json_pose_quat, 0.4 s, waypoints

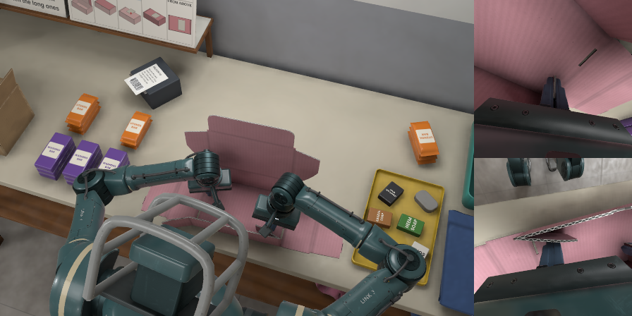R 393 -75 25, -7 19 -98, -6 98 19, 0. L 461 109 17, 22 9 -97, -39 92 0, 2. Base. Camera -224 -235 1305, 52 20 -83, 32 -95 -3
{"right": {"position": [0.393, -0.075, 0.025], "rotation": [0.033, 0.031, -0.995, -0.094], "gripper": 0.000}, "left": {"position": [0.461, 0.109, 0.017], "rotation": [0.118, -0.196, 0.973, 0.024], "gripper": 0.002}, "base": [0.000, 0.000, 0.000]}

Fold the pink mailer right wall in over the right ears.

{"right": {"position": [0.432, -0.138, 0.053], "rotation": [-0.034, 0.029, -0.994, -0.101]}, "left": {"position": [0.459, 0.107, 0.006], "rotation": [0.111, -0.187, 0.976, 0.024], "gripper": 0.000}}
